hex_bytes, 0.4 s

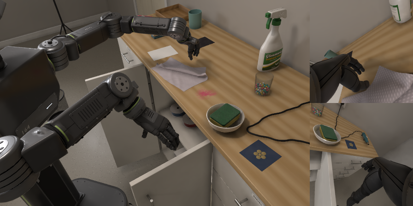R -54 548 493, 0 100 0, 94 0 -35, 81, tips 13 -10 103, 18 89 104, 3 90 105, -11 90 102, -24 88 86. L 105 615 1050, 0 100 0, -62 0 -78, 26, tips 13 -20 104, 18 -58 105, 3 -59 105, -11 -59 102, -23 -60 92. Camera 1562, -8 64 76, 99 13 0

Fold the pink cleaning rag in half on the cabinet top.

8018018008008008000008008008008008008008008008008008008008008008008787DE8028008027A3ADD800800800800800800800800800800800800800800800
